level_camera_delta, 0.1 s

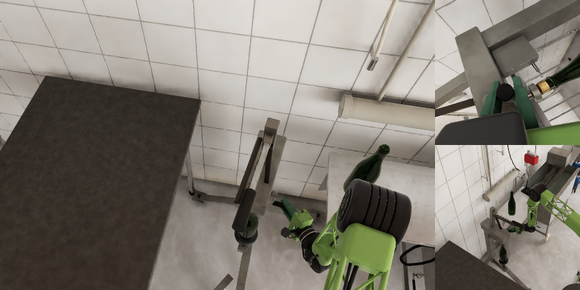R 240 1245 525, -44 19 88, -9 96 -25, 20. Base. Camera 1342, 0 85 53, 100 0 0

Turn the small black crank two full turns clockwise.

R497490488501500500490 B500500500
